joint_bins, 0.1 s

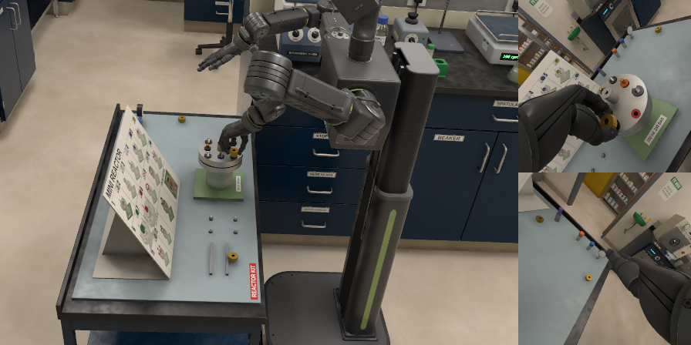R joints 94 99 -95 133 66 -60 39, 408 -370 208, 0 -1 -100, 100 1 0, 23, tips 46 87 62, 23 120 82, 4 125 90, -15 122 82, -33 103 72. L joints 125 21 -132 140 48 -57 117, 377 38 170, -1 1 -100, -95 31 1, 19, tips 13 -22 104, 21 -53 106, 5 -54 105, -9 -35 48, -18 -34 43. Torso joints 730. Base. Camera 451 1534 1146, -8 -82 -57, -100 4 8

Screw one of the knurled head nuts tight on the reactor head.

128 128 128 128 128 128 128 78 128 128 128 128 128 128 128 128 128 128 128 128 128 128 128 126 138 126 120 144 157 72 11 128 128 128 128 129 127 128 128 128 128 127 127 128 127 128 128 128 128 128
